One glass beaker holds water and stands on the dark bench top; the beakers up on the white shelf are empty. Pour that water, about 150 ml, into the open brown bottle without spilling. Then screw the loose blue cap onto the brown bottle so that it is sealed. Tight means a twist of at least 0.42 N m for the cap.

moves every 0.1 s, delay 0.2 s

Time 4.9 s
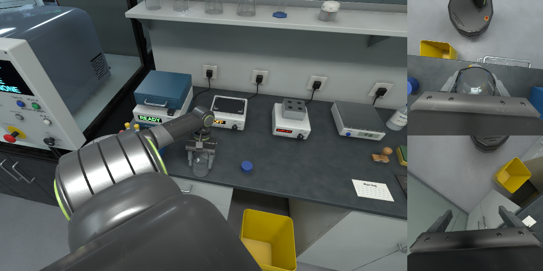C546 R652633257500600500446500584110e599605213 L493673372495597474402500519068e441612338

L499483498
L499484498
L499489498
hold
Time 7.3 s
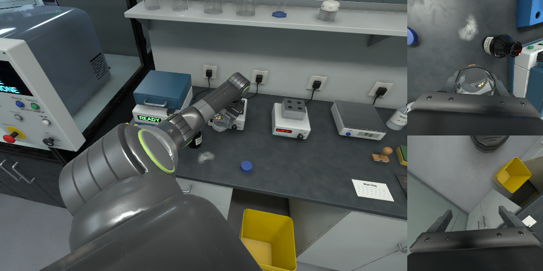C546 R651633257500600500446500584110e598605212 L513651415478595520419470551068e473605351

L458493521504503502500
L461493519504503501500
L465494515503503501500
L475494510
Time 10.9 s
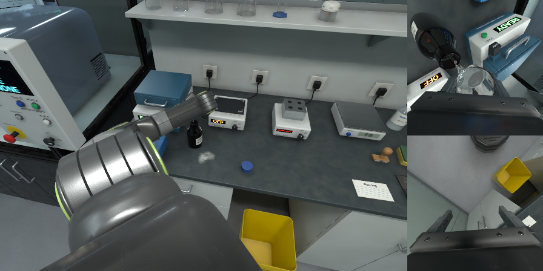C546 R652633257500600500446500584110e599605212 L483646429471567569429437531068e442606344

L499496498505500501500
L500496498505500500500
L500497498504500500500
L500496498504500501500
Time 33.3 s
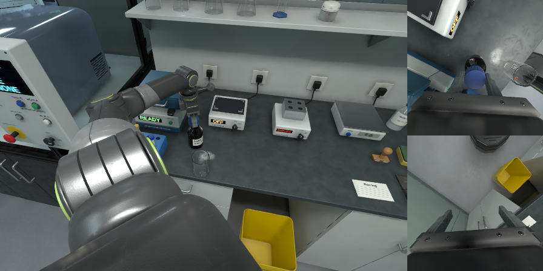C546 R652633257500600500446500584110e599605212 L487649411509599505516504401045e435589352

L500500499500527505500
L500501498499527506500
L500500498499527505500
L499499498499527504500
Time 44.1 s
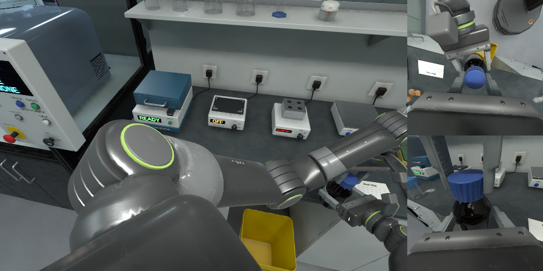C546 R604657337471534589595500530075e576610235 L605638332500600500400500503045e537604308

R499497497500500500490
R499497497500501499490
R499497497500501499490
R498497497500500500500
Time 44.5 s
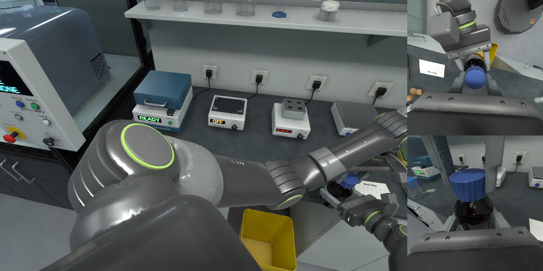C546 R603657337471534589595501531069e576609235 L605638332501600500400501503045e537604308

hold
hold
hold
hold
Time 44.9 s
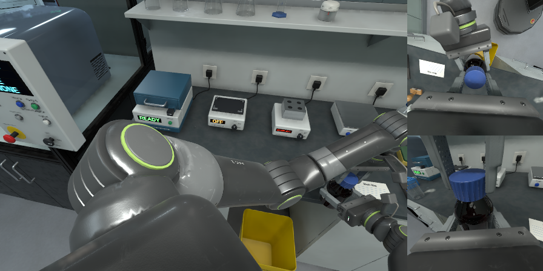C546 R603657337471534589595500530069e576610235 L605638332501600500400501503045e537604308

L497498498500511501504
L497498498500523501500
L497498498500536502500
L497498498500545502500
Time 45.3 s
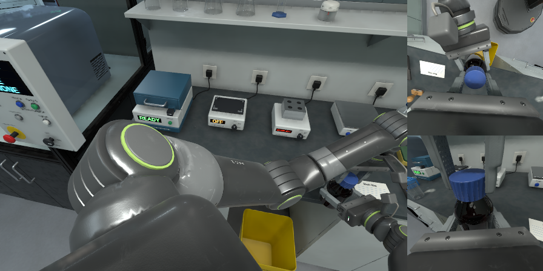C546 R603657337471534589595500530069e576610235 L605638332501600500400501509045e537604308

L497498498500550501500
L497498498500551501500
L497498498500551502500
L497498498500551502500
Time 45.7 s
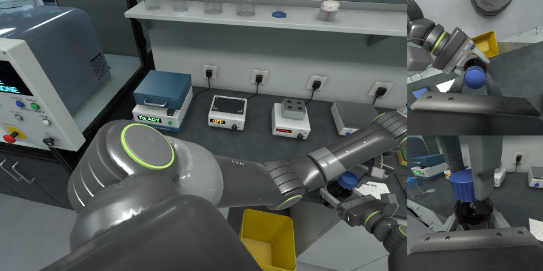C546 R603657337471534590595500530069e576610235 L605638332501600500425501566046e537604308

L498498498500551501500
L498498498500551501500
L498498498500551501500
L498498498500551501500
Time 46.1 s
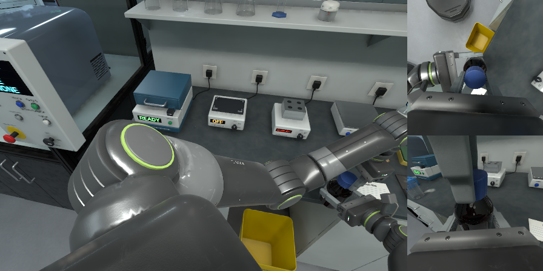C546 R603657337472534590595500530069e576610235 L605638332501600500492500600046e537604308

L497498497500551501500
L497498497499551501500
L497498497499551501500
L498497497499550501500
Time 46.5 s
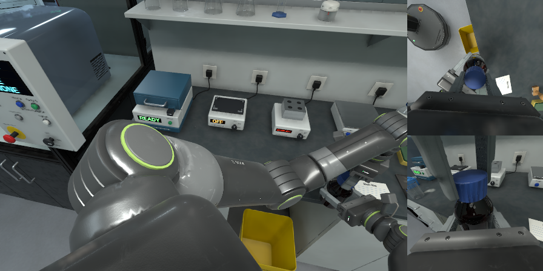C546 R603657337471534589595500530069e576610235 L605638332501600501563499578046e537604308

L497497497499541501500
L497498497499533501500
L497498497499530502500
R498496496 L497497497499527502500
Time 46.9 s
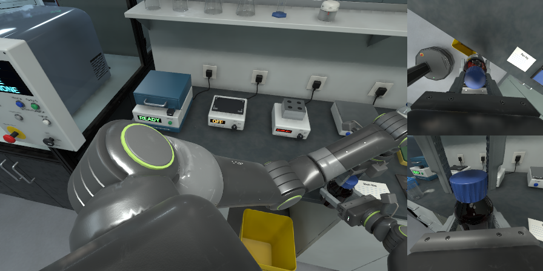C546 R604657337473534590596500529069e575611234 L605639332501600501598498521046e537604308

L497497497499518501500
L497497496499509501500
hold
hold
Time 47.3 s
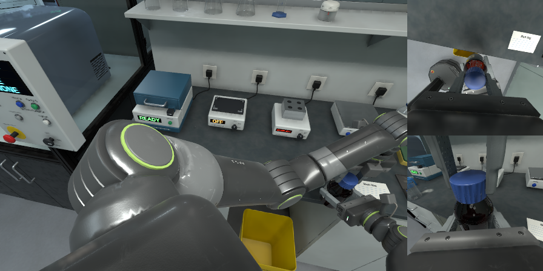C546 R604657338474534590596499528069e574611234 L605639332501600501599499489046e537604308

R498497496499497501531 L496498496499504501490
hold
R497497495499497502500
hold
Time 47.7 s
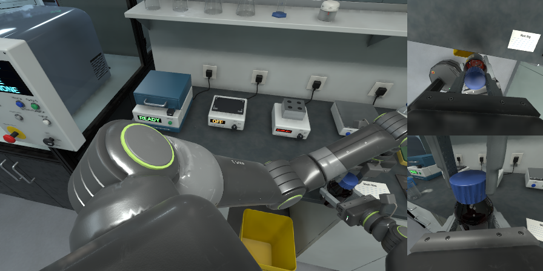C546 R604657338474534590596498528069e574611234 L605639332501600501599499488045e537604308

R497496496
hold
hold
hold
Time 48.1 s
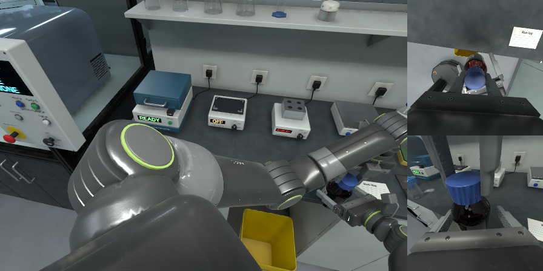C546 R604657337472534590595500530100e576610235 L605639332500600500599500484045e537604308

hold
L498497503
L496497509
L492498519
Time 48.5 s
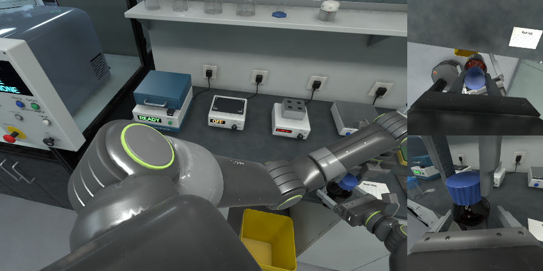C546 R604657337471535589595500530100e576610235 L605639332500600500599500484045e537604308

L488499529500499500500
L483500536499496500500
L479502538499491500500
L472508537499482500500
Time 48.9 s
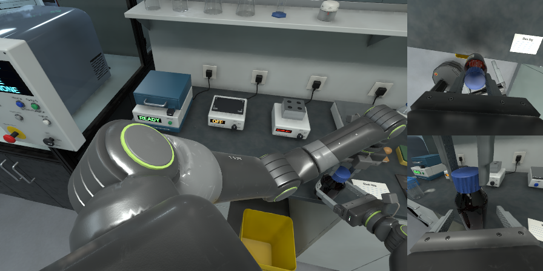C546 R604657337471535589595500530100e576610235 L602639340500600500599500485045e535603314

L467511535498475500500
L462510534498471500500
L460507533498469500500
L458504532498468501500
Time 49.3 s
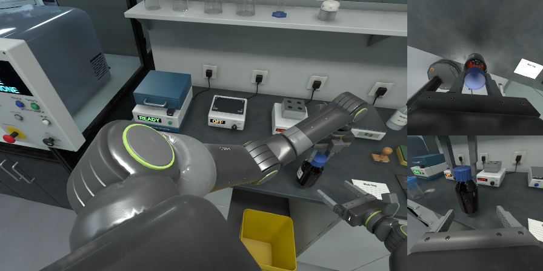C546 R604657337471535589595500530100e576610234 L591643357500600497599500510045e526605325

L457500530498467501500
L456496529498467502500
L455493528498468502500
L454490526499469502500
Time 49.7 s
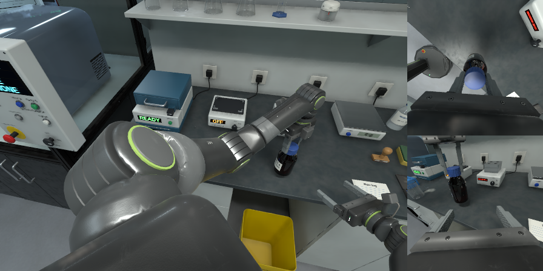C546 R604657337471535589595500530100e576610234 L573646372502600494583501556045e511608336

L454488525500469502500
L454485524500469502500
L453484522499469502500
L452484521499468502500
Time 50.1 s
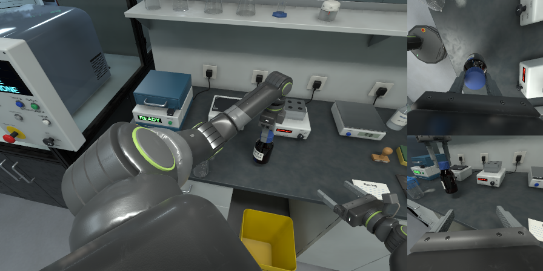C546 R604657337471535589595500530100e576610234 L553643384503600493547505588045e494607345

L452484520500468502500
L451486519501468502500
L450489519501468502500
L449494518501467502500
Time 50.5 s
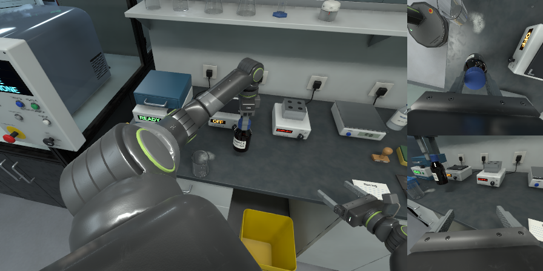C546 R604657337471535589595500530100e577610234 L533637395503600494500506600045e476601353

L449500516501466503500
L450508514501466503500
L452515513501467502500
L456522511502469502500
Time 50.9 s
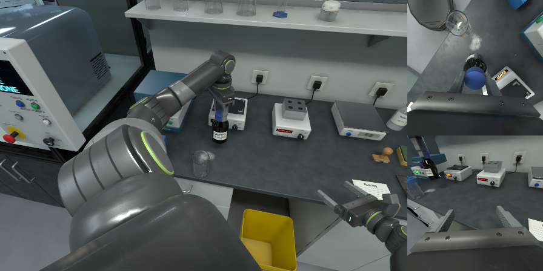C546 R605657337471535589595500530100e577610234 L511635403503600497451504587045e456594356

L461525509502472502500
L471524505501479502500
L482521502501487501500
R499498497 L493515500501494500500
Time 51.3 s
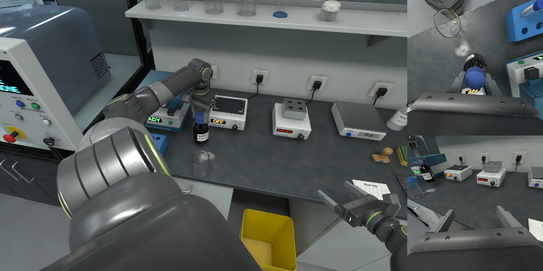C546 R605657337471535589595500530100e578610234 L492645409501600499417501555045e443591354

L498508499
L499503498
hold
hold
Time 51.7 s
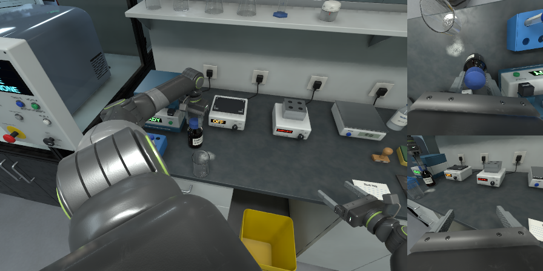C546 R605657337471535589595500530100e578609234 L487653411500600500410500544045e442593352

hold
hold
hold
L501497497
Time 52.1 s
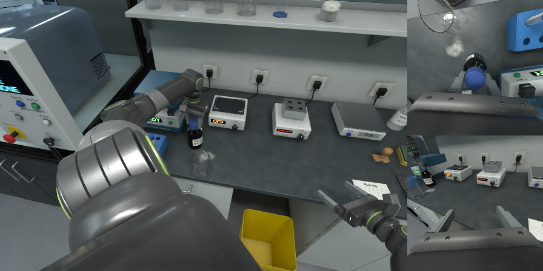C546 R605657337471535589595500530100e578609234 L487654411500600500411500545045e442594352

hold
hold
L500497498
hold
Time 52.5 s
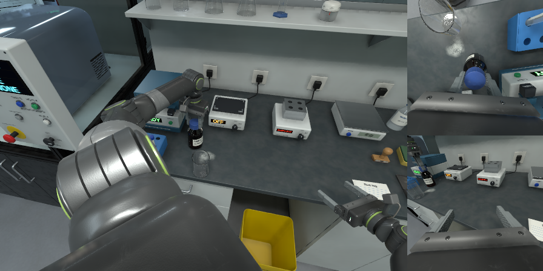C546 R605657337471535589595500530100e577609234 L488654410500600500411500545045e442594352

hold
hold
L499498498500500500535
hold
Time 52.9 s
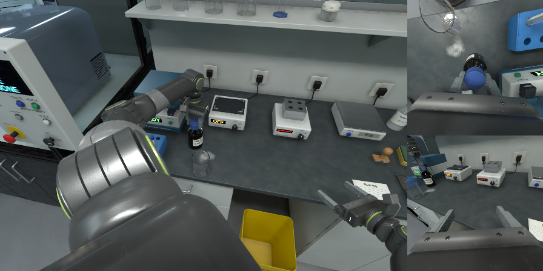C546 R605657337471535589595500530100e577609234 L488654410500600500411500545045e443594352

hold
hold
hold
hold
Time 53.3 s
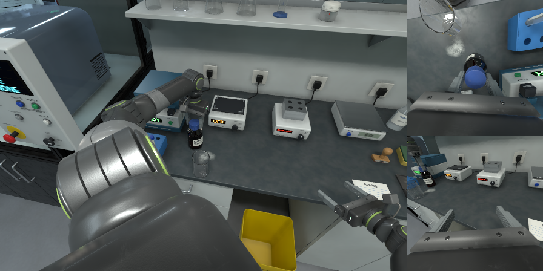C546 R605657337471535589595500530100e577609234 L488654411500600500411500545056e443594352

hold
hold
L500495498
L500489498
